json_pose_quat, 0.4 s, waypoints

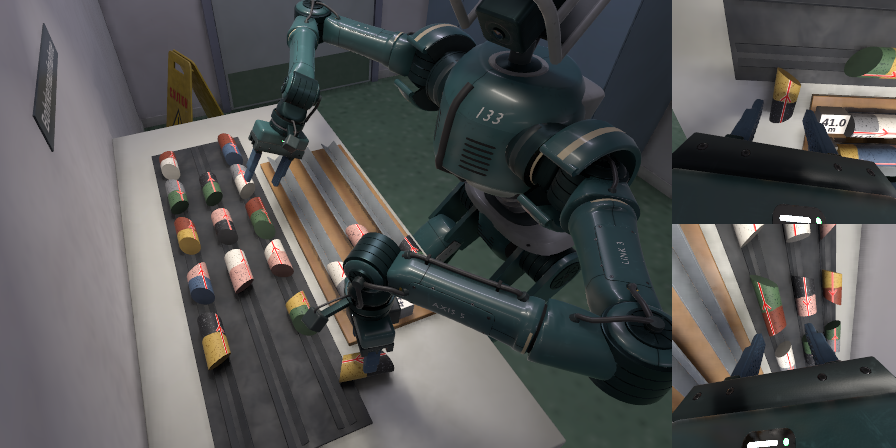R 470 -196 110, 48 1 -88, 88 1 48, 56. L 435 249 79, 1 -1 -100, -18 -98 1, 56. Base. Camera 623 591 732, -27 -66 -70, -92 39 -1
{"right": {"position": [0.470, -0.196, 0.110], "rotation": [0.173, 0.680, 0.690, 0.177], "gripper": 0.056}, "left": {"position": [0.435, 0.249, 0.079], "rotation": [0.006, 0.996, -0.091, 0.006], "gripper": 0.056}, "base": [0.000, 0.000, 0.000]}

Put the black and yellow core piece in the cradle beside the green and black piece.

{"left": {"position": [0.433, 0.247, 0.025], "rotation": [-0.018, 0.996, -0.080, 0.019]}}
